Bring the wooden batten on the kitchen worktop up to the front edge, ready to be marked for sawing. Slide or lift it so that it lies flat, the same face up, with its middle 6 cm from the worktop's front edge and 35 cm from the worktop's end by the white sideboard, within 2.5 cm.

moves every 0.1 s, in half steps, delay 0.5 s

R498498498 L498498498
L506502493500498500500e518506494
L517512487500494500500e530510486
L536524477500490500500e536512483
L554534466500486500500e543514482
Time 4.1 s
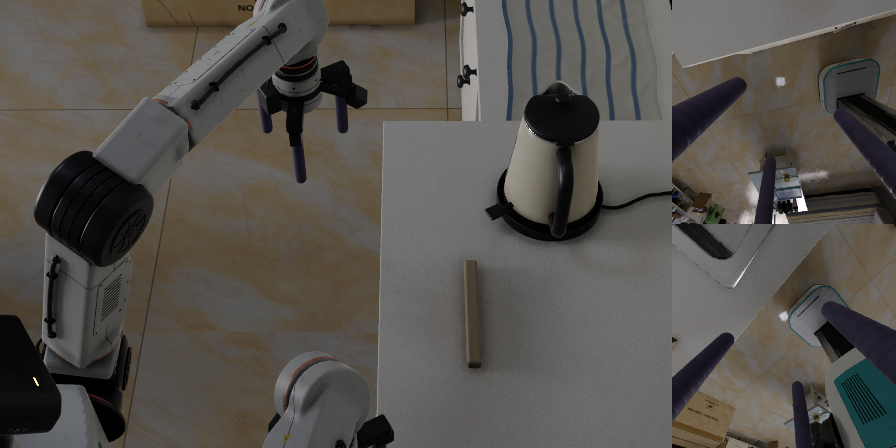C551 R485824401500600500495500400116e451766309 L475809536500600500496500400116e419742454

L566542461500484500500e547518481
L570548460500484498500e549520482
L568550459500484498500
L568550457500484500500
L570550460500482500500
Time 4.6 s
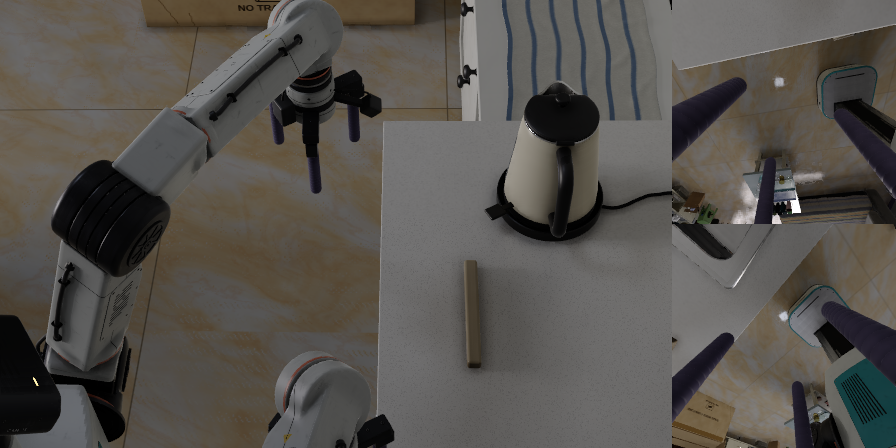C551 R485824401500600500495500400116e451766309 L481813532500600500501500400116e424743452

L570552460500480498500e552532485
L568554459500482498500e553534483
L568556461500482498500e552534488
L565558463500482498500e549536492
L563560462500484498500e549538492
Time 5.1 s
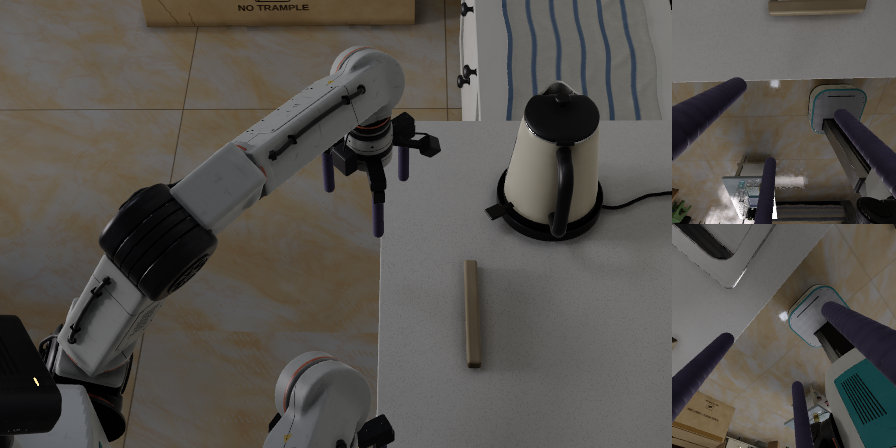C551 R485824401500600500495500400116e451766309 L501827522499600500518500402116e437749447

R496498499 L559564463500486498500e548540494
L558566465500486498500e548542496
L551570470500486498500e546544497
L542572476500488498500e541542498
L526564483e533536499
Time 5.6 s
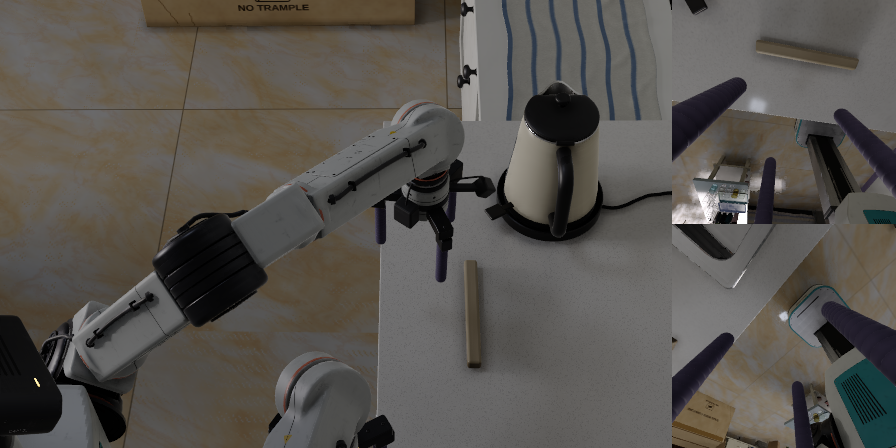C551 R485824401500600500495500400116e451766309 L520844511499600500535500406116e451758443

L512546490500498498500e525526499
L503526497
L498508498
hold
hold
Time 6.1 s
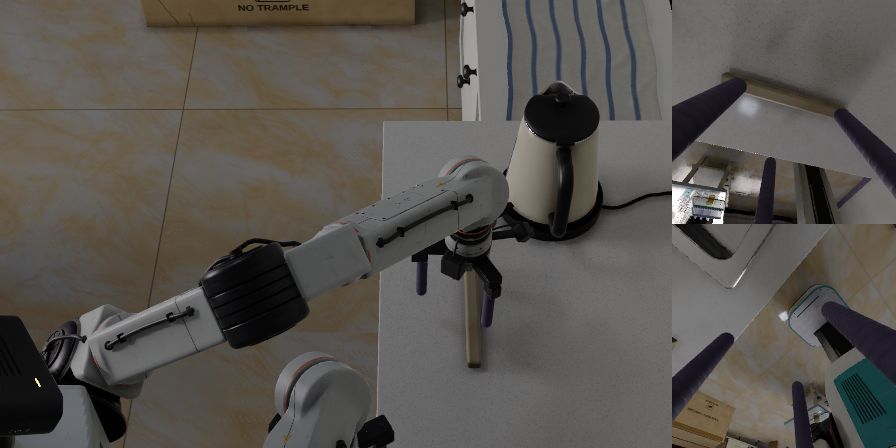C551 R485824401500600500495500400116e451766309 L535864503499600500546501411116e463769442

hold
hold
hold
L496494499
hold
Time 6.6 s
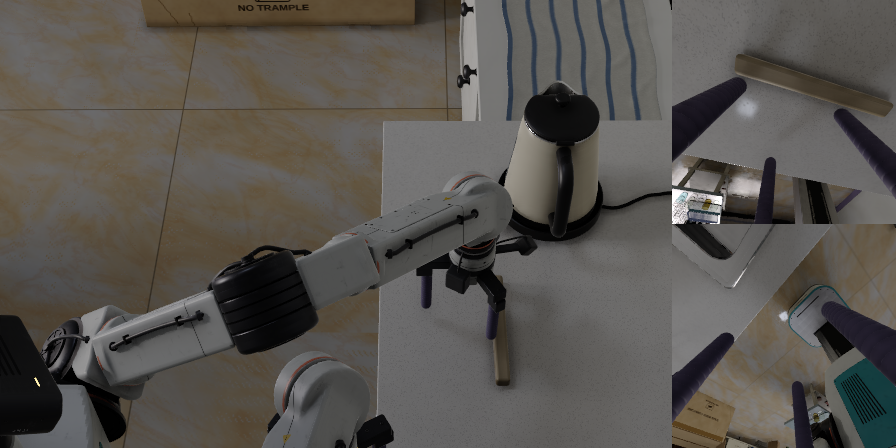C551 R485824401500600500495500400116e451766309 L536869503500600500547500412116e466772441

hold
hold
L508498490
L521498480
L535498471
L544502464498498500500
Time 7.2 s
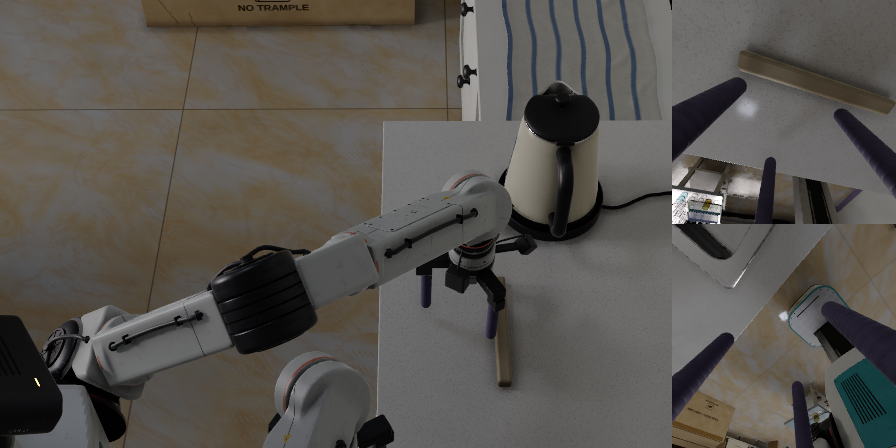C551 R485824401500600500495500400116e451766309 L536868503500600500547500412116e465772441

L537516469
L525528479e523530499
L513530488
L503522497
L496510499
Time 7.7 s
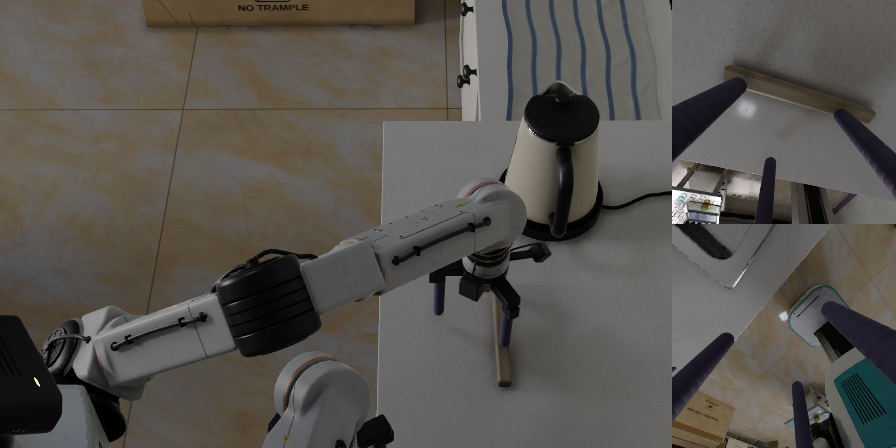C551 R485824401500600500495500400116e451766309 L542869498500600500547500412116e467773441

hold
hold
L498498498500500500460
L498498500500500500460
L498498500500500500460
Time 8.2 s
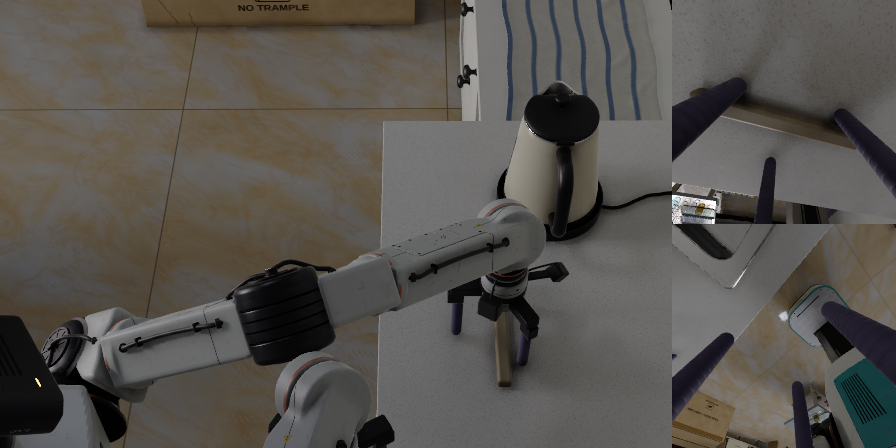C551 R485824401500600500495500400116e451766309 L547876494500600500548500412116e471779441

L498496500500500500460
L498496500500500500460
L498498500500500500460
L498498500500500500460
L498498500500500500490
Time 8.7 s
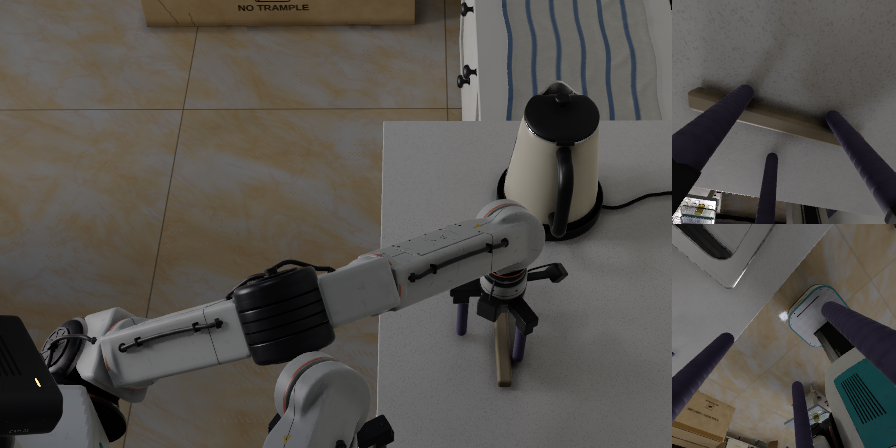C551 R485824401500600500495500400116e451766309 L547876494500600499548500412083e471779441

L496496499500500498490
L493490503500500498490
L491484506
hold
L496494501
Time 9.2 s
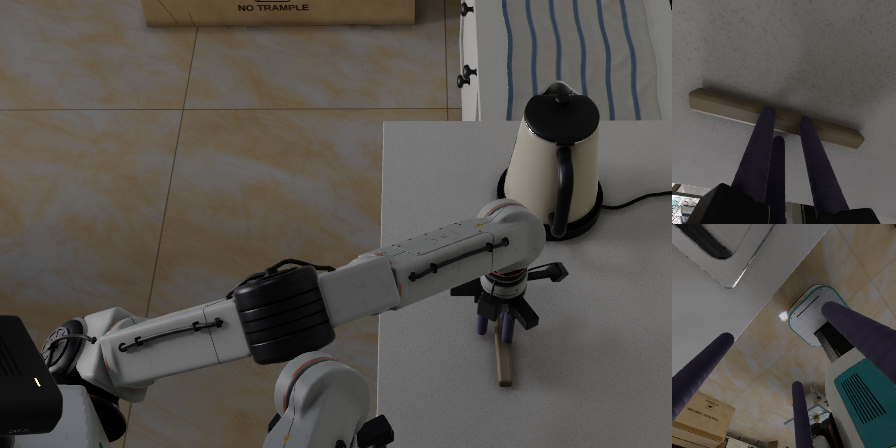C551 R485824401500600500495500400116e451766309 L547875494500600499548500412033e471779441

hold
hold
hold
hold
L486498509
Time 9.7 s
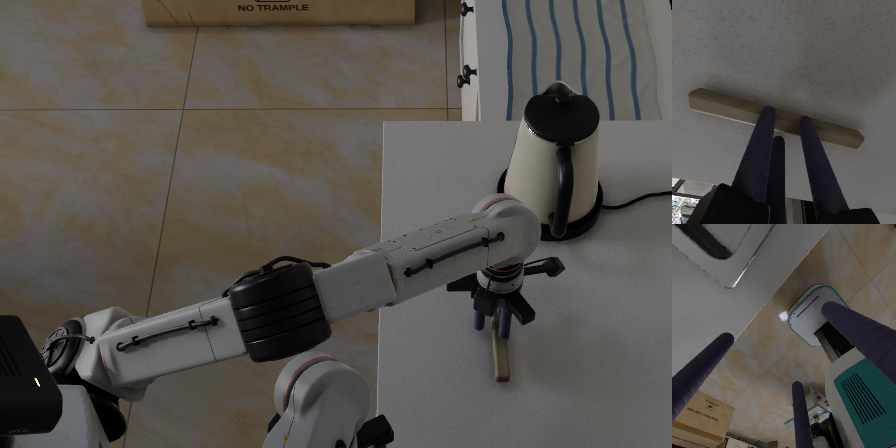C551 R485824401500600500495500400116e451766309 L546874495501600499548499412033e470777441

L473498523
L455496538500500500500
L442496551e494490509
L435496558
L430496561502500502500
L429496565
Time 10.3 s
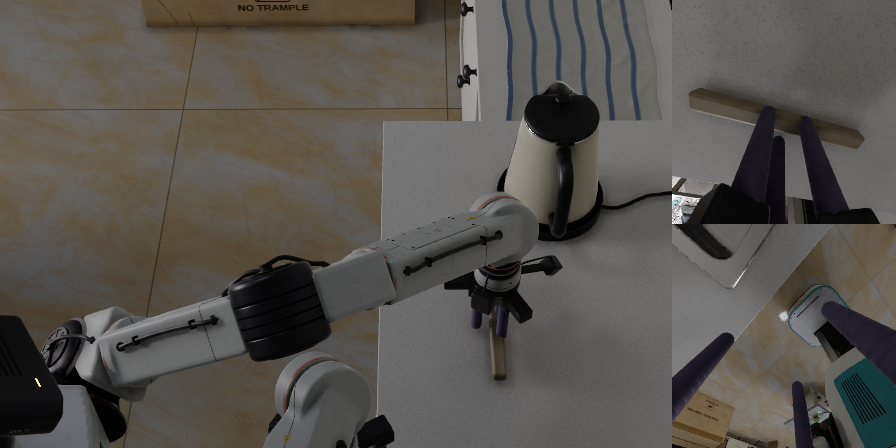C551 R485824401500600500495500400116e451766309 L544874497500600500547500412033e470777441

L432498561
L442500551502502500500e496492520
L453502539e501498515
L468506524e504502511
L483508513e504504509
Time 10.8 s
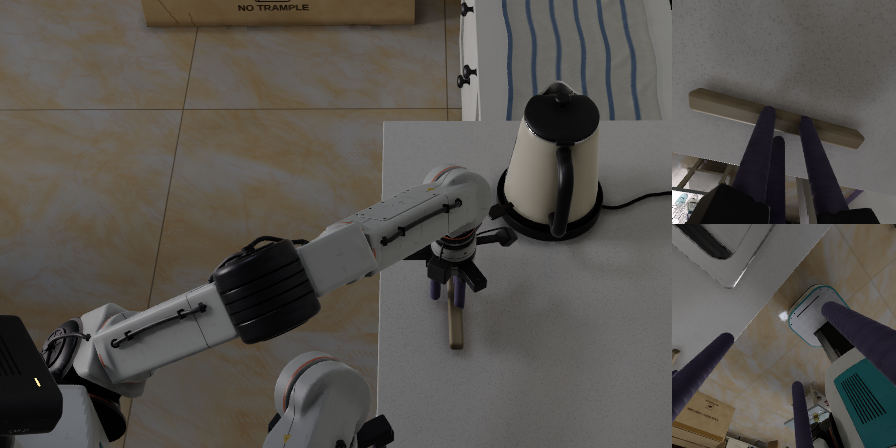C551 R485824401500600500495500400116e451766309 L528873512500600500547500412033e466772445

L493504505e505506505
Le504506501
L496498499
hold
L498498500500500500537
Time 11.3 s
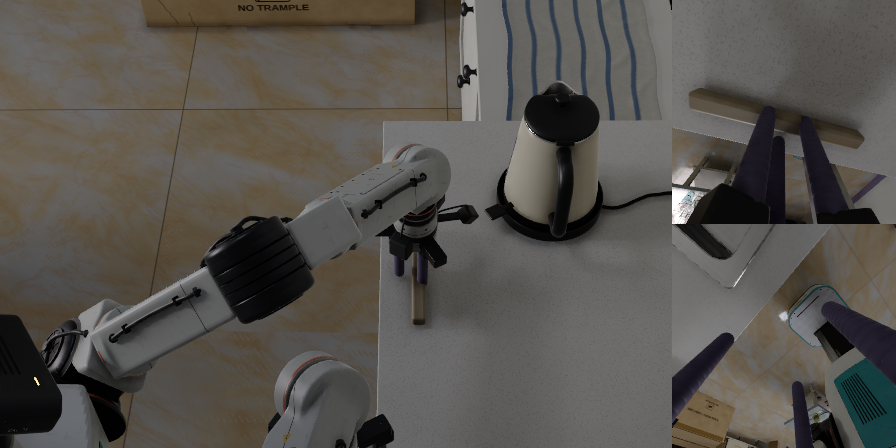C551 R485824401500600500495500400116e451766309 L515875524500600500547500411033e464768450

hold
L498498498
hold
L498494498502500500518
L498482498
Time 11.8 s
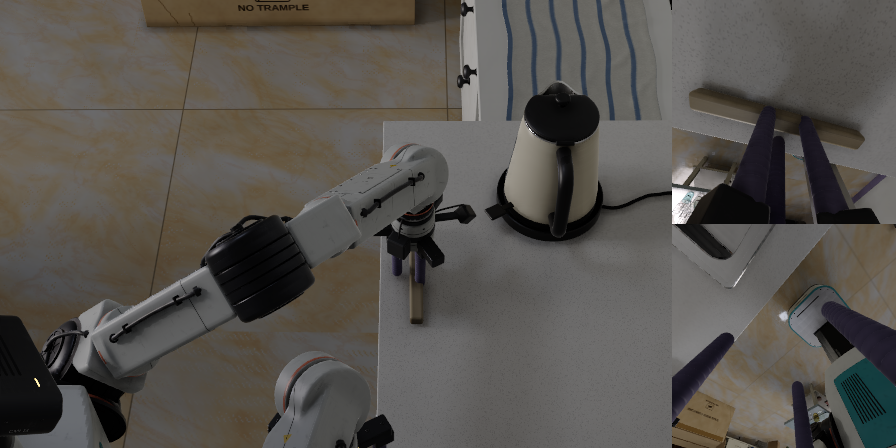C551 R485824401500600500495500400116e451766309 L515875524500600500547500412033e464769451

L495466497500500498520
L488442498
L478424495500500500511e474476486
L467416491e468472479
L456420487e460468477
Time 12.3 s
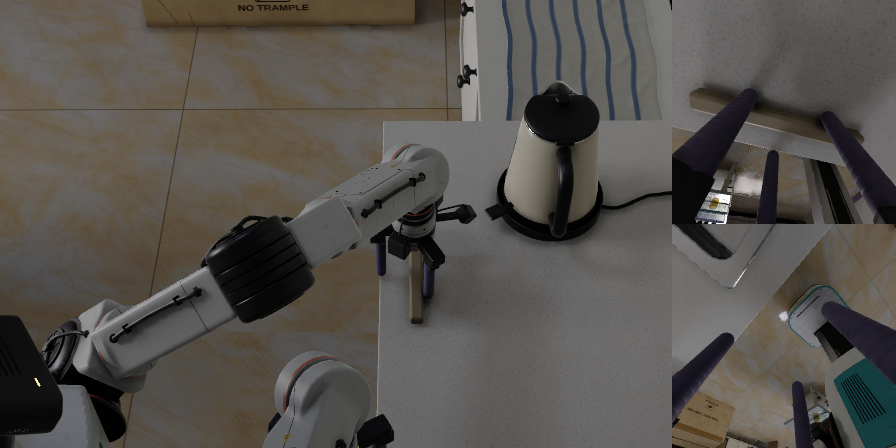C551 R485824401500600500495500400116e451766309 L515875524499600500547501412089e464769451

L444430484e456470474
L440442483e458474475
L450458487e468482479
L465474491
L483490494
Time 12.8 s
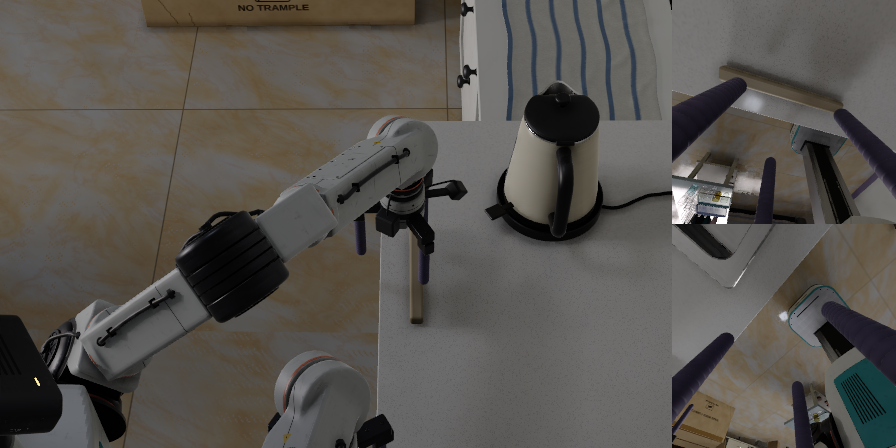C551 R485824401500600500495500400116e451766309 L510857523500600501547500412116e457762447

hold
L498498500
hold
hold
hold
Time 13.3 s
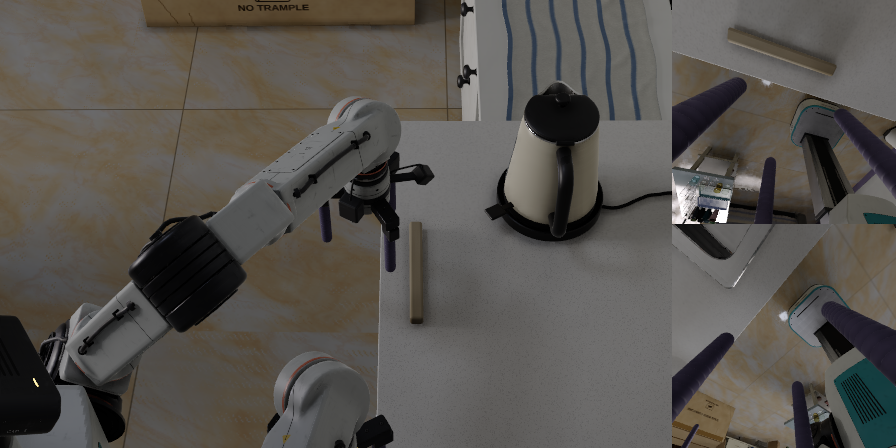C551 R485824401500600500495500400116e451766309 L497845519500600501547500412116e446755440

hold
hold
hold
hold
hold
hold
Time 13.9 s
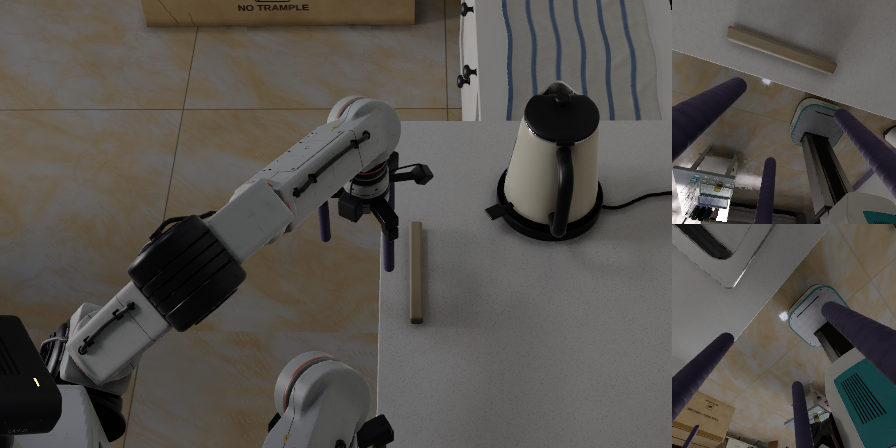C551 R485824401500600500495500400116e451766309 L497845520500600500547500412116e445755440

hold
hold
hold
hold
hold
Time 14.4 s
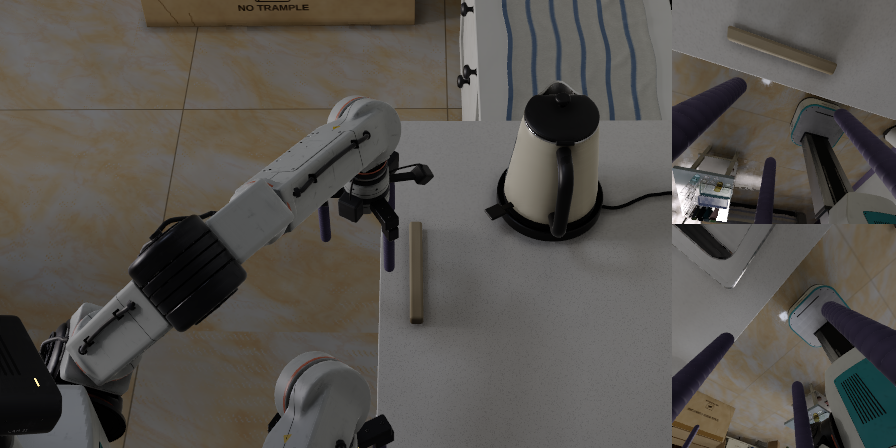C551 R485824401500600500495500400116e451766309 L497845520500600500547500412116e445755440

hold
hold
hold
hold
hold
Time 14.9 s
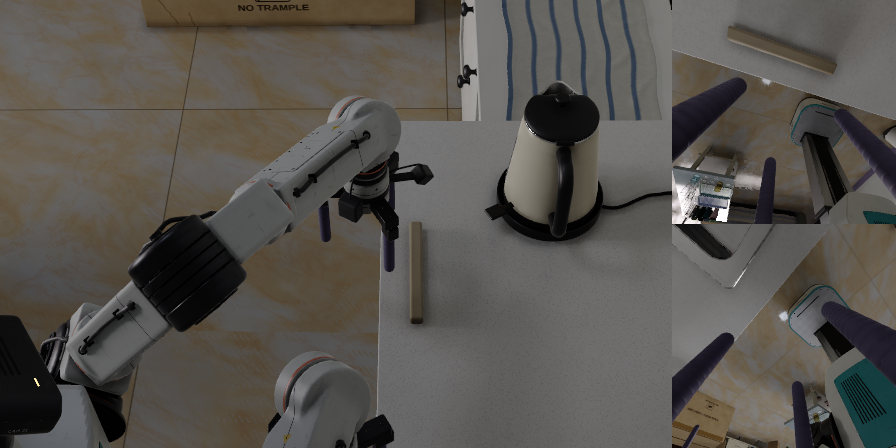C551 R485824401500600500495500400116e451766309 L497845520500600500547500412116e445755440

done
